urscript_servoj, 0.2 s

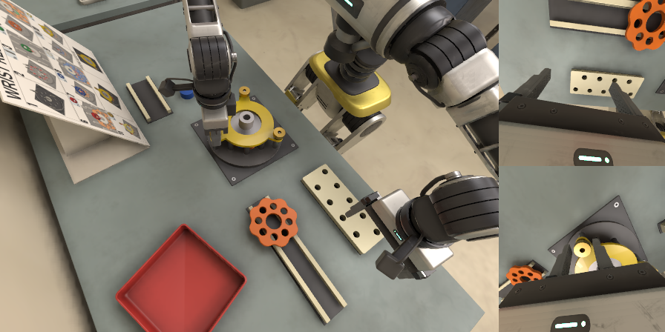R joints 97 -1 -100 76 -81 82 -87, 435 72 86, 0 0 -100, -29 -96 0, 40. L joints -34 70 51 125 -96 112 -160, 269 435 116, 0 0 -100, 0 -100 0, 110. Torso joints 366. Base. Camera 547 384 566, -27 -37 -89, -89 45 8
servoj([1.6918, -0.0108, -1.7440, 1.3336, -1.4115, 1.4357, -1.5227]) # right
rq_move(163) # right
servoj([-0.5918, 1.2149, 0.8919, 2.1804, -1.6694, 1.9546, -2.7957]) # left
rq_move(0) # left
set_torso([0.366])
set_base([0.000, 0.000, 0.0000])

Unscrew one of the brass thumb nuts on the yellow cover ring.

servoj([1.7039, -0.0094, -1.7594, 1.3369, -1.3940, 1.4234, -1.0455]) # right
set_base([0.000, 0.000, 0.0005])
